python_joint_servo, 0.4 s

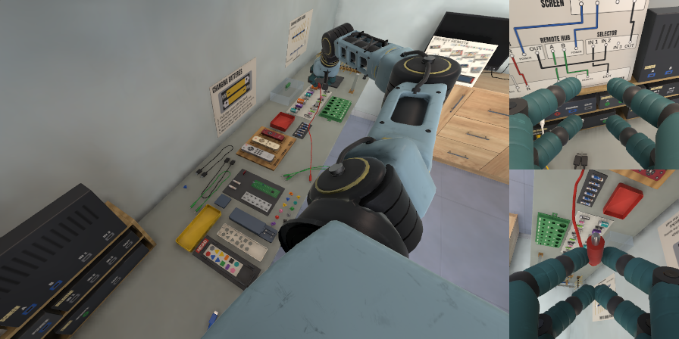R joints 45 99 -54 59 82 -52 -59, 349 -843 1253, 28 -55 -79, 89 46 0, 7, tips 18 -11 131, 19 13 131, -19 6 130, -19 -6 130. L joints 51 132 -105 140 -104 -30 -94, 343 402 1210, 94 -17 -31, -17 -98 0, 20, tips 19 18 131, 19 -18 131, -19 -18 131, -19 19 131. Torso joints 927. Base. Head -54 49. Camera 97 -65 1625, 38 -54 -75, -81 -58 0
right.servo_j([0.784, 1.730, -0.937, 1.022, 1.423, -0.911, -1.030])
right.gripper.move(0.007)
right.move_thumb(0.018, -0.011, 0.131)
right.move_index(0.019, 0.013, 0.131)
right.move_middle(-0.019, 0.006, 0.130)
right.move_ring(-0.019, -0.006, 0.130)
left.servo_j([0.897, 2.300, -1.841, 2.438, -1.818, -0.523, -1.648])
left.gripper.move(0.020)
left.move_thumb(0.019, 0.018, 0.131)
left.move_index(0.019, -0.018, 0.131)
left.move_middle(-0.019, -0.018, 0.131)
left.move_ring(-0.019, 0.019, 0.131)
torso.move(0.927)
base.move(0.000, 0.000, 0.000)
head.move(-0.948, 0.850)

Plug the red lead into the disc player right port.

right.servo_j([0.800, 1.757, -0.884, 1.065, 1.388, -0.957, -1.019])
right.gripper.move(0.000)
right.move_thumb(0.018, -0.006, 0.129)
right.move_index(0.019, 0.005, 0.128)
right.move_middle(-0.019, 0.000, 0.128)
right.move_ring(-0.019, 0.000, 0.127)
left.servo_j([0.896, 2.300, -1.840, 2.438, -1.819, -0.523, -1.646])
left.gripper.move(0.019)
left.move_middle(-0.019, -0.019, 0.131)
base.move(0.000, 0.000, -0.001)
